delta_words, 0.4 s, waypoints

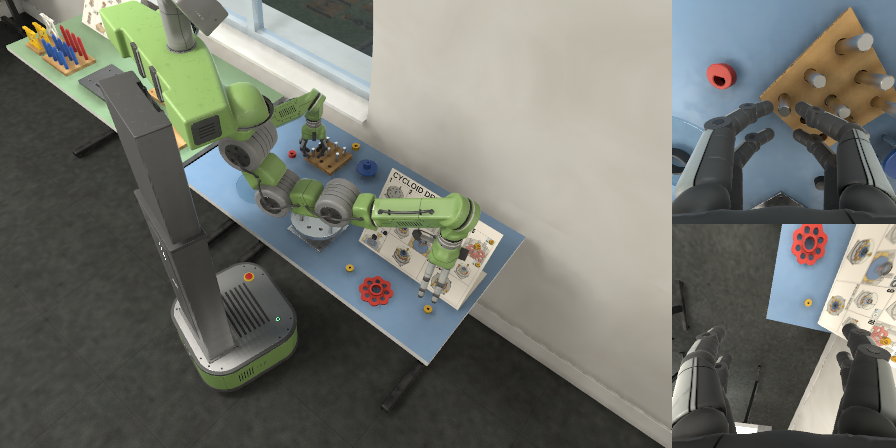R 309 1117 733, 0 100 0, 43 0 90, 126, tips 18 -74 147, 18 74 147, -18 74 147, -18 -74 147. L -39 1405 1491, 0 100 0, 100 0 8, 23, tips 18 19 147, 18 -20 147, -18 -19 147, -18 19 147. Base. Camera 1462, 3 78 63, 100 -4 0

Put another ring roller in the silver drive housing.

R right 0 L right 0 close 14t500493500i500508500m500508500r500493500 B500500500
